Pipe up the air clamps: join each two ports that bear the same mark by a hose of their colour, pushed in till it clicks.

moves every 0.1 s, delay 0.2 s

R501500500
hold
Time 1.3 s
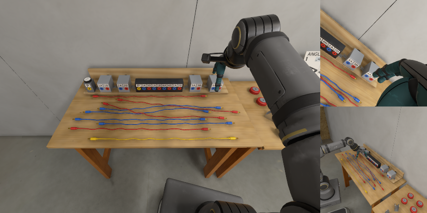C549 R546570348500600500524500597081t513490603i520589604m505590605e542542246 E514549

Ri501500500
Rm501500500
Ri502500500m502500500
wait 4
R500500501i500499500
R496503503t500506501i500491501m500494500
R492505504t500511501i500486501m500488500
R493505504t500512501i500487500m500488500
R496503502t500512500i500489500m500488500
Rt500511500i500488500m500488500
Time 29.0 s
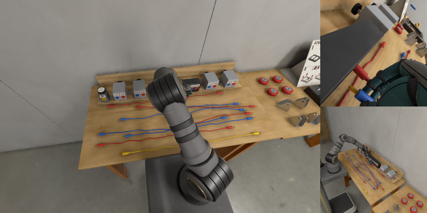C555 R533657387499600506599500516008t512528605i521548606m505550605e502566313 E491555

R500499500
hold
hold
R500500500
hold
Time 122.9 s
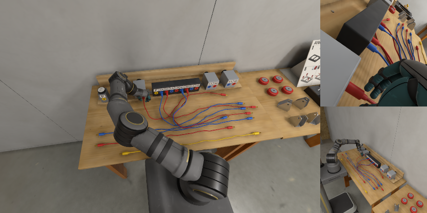C555 R474658378498599512600503497014t512526605i521553605m505552606e476592299 E491555

R500499499509517505500t500505500i500494500m500494500
Rt500501500i499494500m500493499
Rt500500499i499494499m500497498
Rt500505499i499497499m500496498
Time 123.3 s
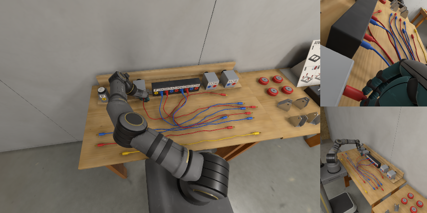C555 R473657378496597523598508480004t512530605i521546606m505547607e475592299 E491555

R500500501500501500500t502518494i498493497m499490495
Rt504530487i497488494m498485492
R501500502t505536480i495483492m498481489
R501500504
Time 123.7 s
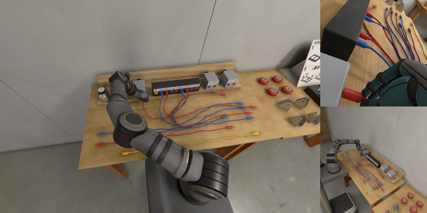C555 R473657378496597524597509477002t512531605i520544606m506546606e475592299 E491555

R501500506
R500500508t505535480i494485492
R500500510
R500501513t506535480
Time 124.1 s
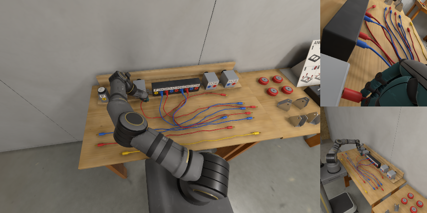C555 R473657379497597524597509476000t512532605i521543605m505545606e475592300 E491555

R499501515
R499501515
R499501514i495483491
R499501513
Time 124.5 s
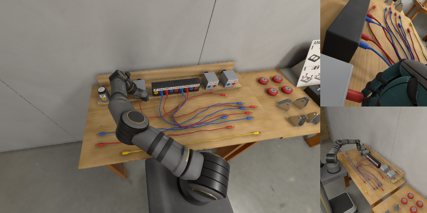C555 R473657381497597523597509476000t511533605i520544605m505545606e477594304 E491555

hold
R499501512
hold
hold
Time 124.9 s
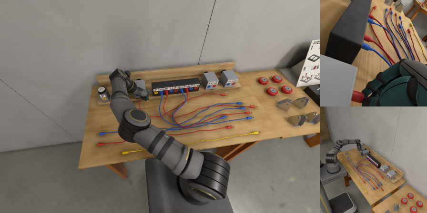C554 R473657382497597523597509476000t511533604i520545606m505545605e477595306 E491555

hold
hold
hold
hold
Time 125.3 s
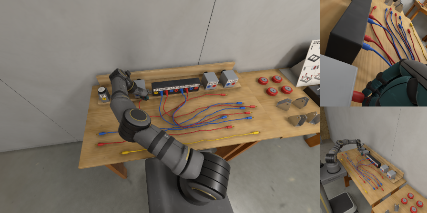C554 R473657382497597523597509476000t511533604i520545606m505545605e477595306 E491555

hold
Re506493507
Re510487510
Re513483512
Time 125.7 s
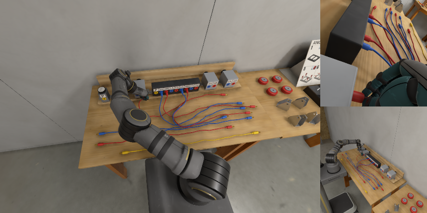C554 R473657382497597523597509476000t511534604i520545606m505545605e477595306 E491555

Re514485512
Re514487513
R500501506t506528485i497486493m499486492
R502500499501500500500t503511495i499498498m500498497
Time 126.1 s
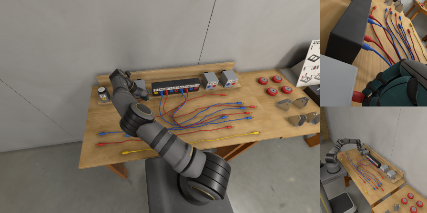C554 R473657382497597523597508476000t511534604i520545606m505545605e480590308 E491555

R503499497t502493500i501509500m500509500
R505499497t502488500i501511500m500511500
R505497498t502487500i500512500m500511500
R504496498t501491500i500506500m500506500
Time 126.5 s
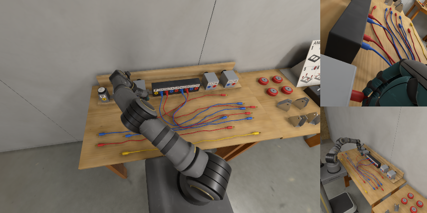C555 R474657380497597523597509476006t511531604i520549605m505550605e482585306 E491555

R501490498t500497500i500501500m500501500
R501484498t500501500
R499479492499494500500
R498478485498486500500e503470480
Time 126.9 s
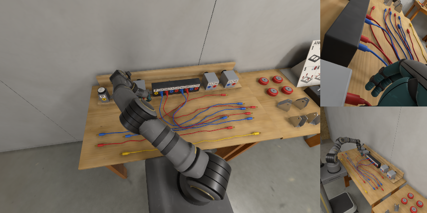C555 R474655379497597524597509476024t513521604i520557605m505557605e482582305 E491555

R494480476498476499500
R493485470497470498500
R490491467497467498500
R489495466497466497500
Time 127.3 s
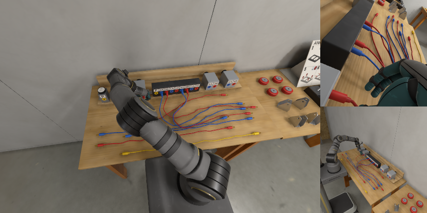C555 R473648374494598521599508494022t513522604i520556605m505556605e483571296 E491555

R489498466498465497500
R489499466498465497500
R489500466498466497500
R488501466498466497500
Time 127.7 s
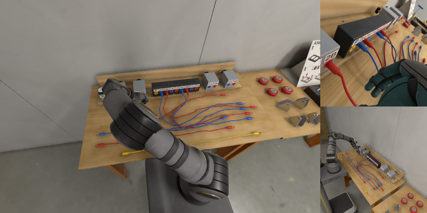C555 R469647362490598515594505534022t513522604i520556605m505556605e487561284 E491555

R488502466499466497500
R488503466499466497500
R489504467499466497500
R489506467500466497500
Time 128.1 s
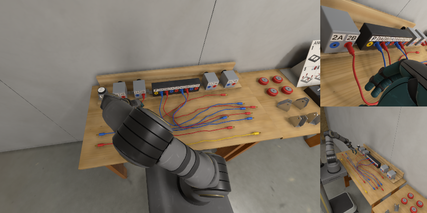C555 R464647349489599508572503569022t513522604i520556605m505556605e493553275 E491555

R489508468500466497500
R489510468500466497500
R489513470501466497500
R490518472501466497500
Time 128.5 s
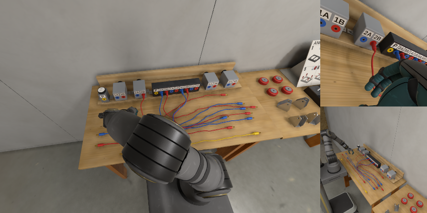C555 R460650338490599504538500592022t513522604i520556605m505556605e499549270 E491555

R492524478502467498500
R495529485501470498500
R498523492501479498500
R500513496500489499500
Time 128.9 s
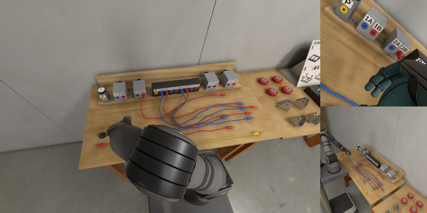C555 R457655329492600502503498600022t513522604i520556605m505556605e498550265 E491555

hold
R501500501
hold
hold
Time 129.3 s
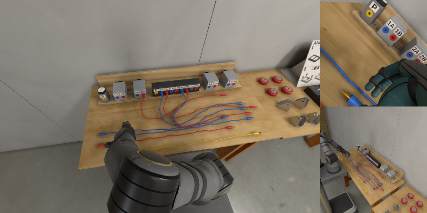C555 R456661327493600501484497599022t513522604i520556605m505556605e493555258 E491555

hold
Re502498504
Re505495510
Re507492517
Re510490523
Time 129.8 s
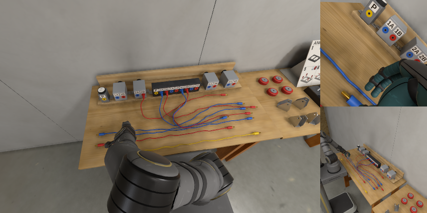C555 R456661327493600502484497599022t513522604i520556605m505556605e493554259 E491555

Re511489527
R501500501e512490529
Re512491529
Re512493528
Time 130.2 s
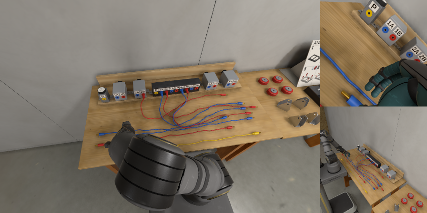C555 R456661327493600502484497599022t513522604i520556605m505556605e497551268 E491555

Re512494526
Re512496524
Re511497523
Re511498523
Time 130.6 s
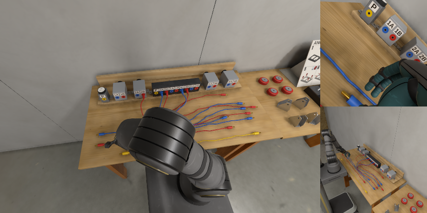C555 R456661327493600502484497599022t513522604i520556605m505556605e500549277 E491555

Re510499523
Re511500523
Re511501522
R501501501e508502520
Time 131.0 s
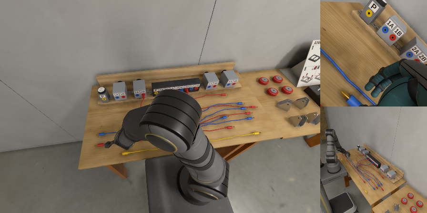C555 R456661327493600502485497599022t513522604i520556605m505556605e504548285 E491555

R500505501500499500500
R500511500500498500500
R500517500
R501518501
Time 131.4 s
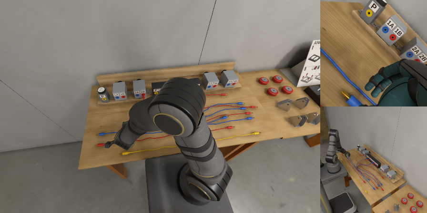C555 R456662327494600502484497599022t513522604i520556605m505556605e505549290 E491555

R501515501
R501510501
hold
hold
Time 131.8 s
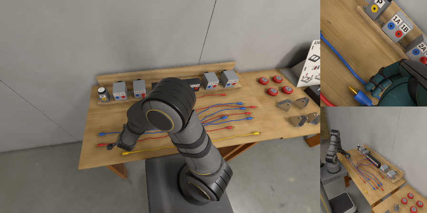C555 R456668327494600502483497598022t513522604i520556605m505556605e502553293 E491555

hold
Rt500501500i500498500m500498500
Rt500504500i500495500m500496500
R501500500500501500500m500496500
Ri500495500m500496500
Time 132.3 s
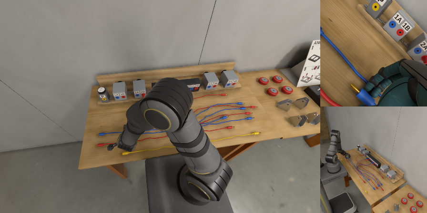C555 R456668327493600502483497598019t513522604i520554605m505555605e501553293 E491555

Rt500504500i500495500m500496500
R501498501500501500500t500504500i500495500m500496500
R501488502500505500500i500495500m500496500
R501476504500511500500t500501500i499499500m501500500
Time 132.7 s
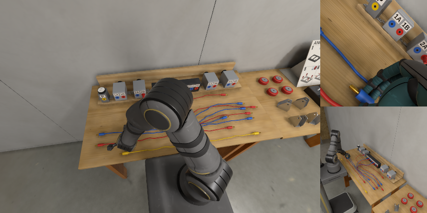C555 R456668327493600502484497599012t513525605i521549606m505550605e501553293 E491555

R501465508500520500500t500507498i499496498m500498498
R503461512499527500500t501514495i498494497m500495497
R504463520499532500500t502517494i498492497m499493497
R506469527499533500500
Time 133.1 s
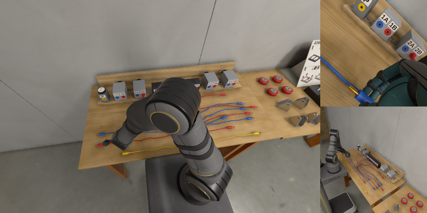C555 R456660329494600503499497600010t513526605i520548605m506549605e504550291 E491555

R508479535499534500500i498491497m499492497
R510487540499534500500
R510493543499534500500
R510496544500534500500
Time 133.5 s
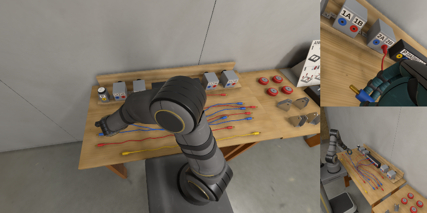C555 R459650340495600504543499590009t513527604i520548606m505549605e506550292 E491555

R510498544500534500500
R510500544500534500500
R510502544500533501500
R509504544500533501500
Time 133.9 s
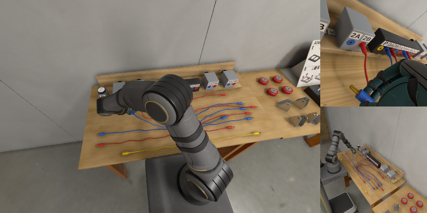C555 R462649355497600505575499566009t513527604i519548606m505549605e501557301 E491555

R508508544500533501500
R507512541500532500500
R506518535500526500500
R503521527501517501500
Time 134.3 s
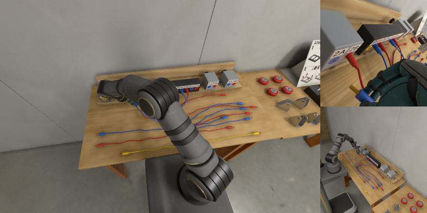C555 R465652370498600505595500531009t513527604i519548606m505549605e495571311 E491555

R502516516501509501500
R501508508
hold
hold
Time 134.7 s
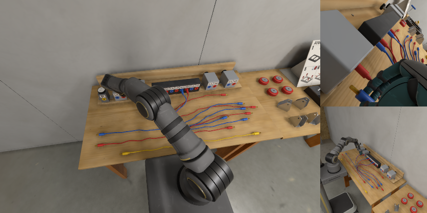C555 R465657376499600506599500516009t513527604i519548606m505549605e493581316 E491555

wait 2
R501499502499502500500t502519493i499490496m500491496
R501499505498504500500t502521492i498489495m500490495
R501500508i498488495
R501500509499502500500
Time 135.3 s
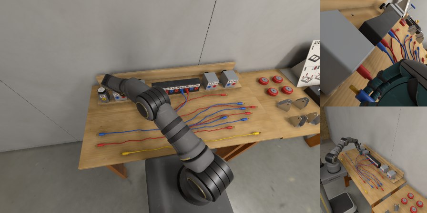C555 R465657377499600506599500515009t513527604i520548606m505549605e492582316 E491555

R500500509i498489496
R500499509
R499499511
R499499512
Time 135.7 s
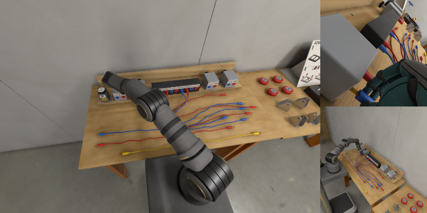C555 R465657380499600504599500511008t512527604i520547605m506549605e492589318 E491555

R499499510
hold
hold
hold
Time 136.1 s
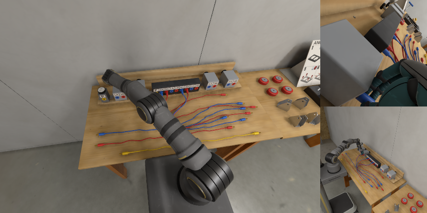C555 R465657383500600504599500511008t510527604i520547606m506549605e491594319 E491555

R500499501t504516495i498491497m499492497
R501500498501501500500t501506499i499497499m500497499
R501500489503505501500t500499500i500501500m500501500
R501502480506510503500t500499500i500501500
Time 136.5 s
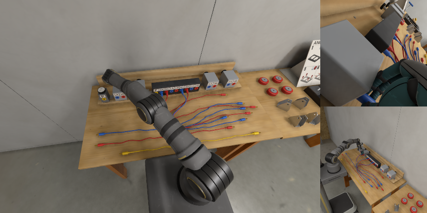C555 R465657383500600504599500511008t510527604i520547606m505549605e491594319 E491555

R501501479509513504500t499499500i500502500m500502500
R501500486510513504500t499498500i500502500m500503500
R501499495507510503500t500497500i500503500m500504500
R501500499t500499500m500504500
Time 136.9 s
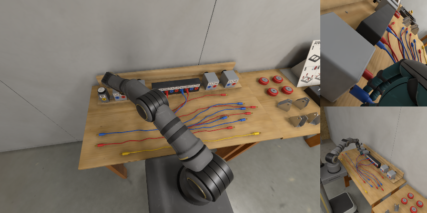C555 R465658378498599510600502502012t511526604i520550606m506550605e492585317 E491555

Rt501500500i500503499m500504500
Rt502501500
hold
hold
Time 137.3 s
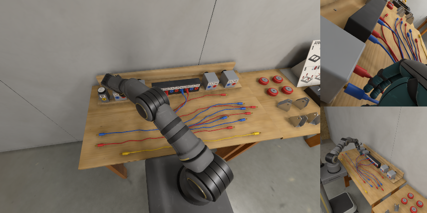C555 R465658377496599517600505494017t510524604i520553606m506554605e492583316 E491555

Rt501500500m499502501
hold
R502500500
hold
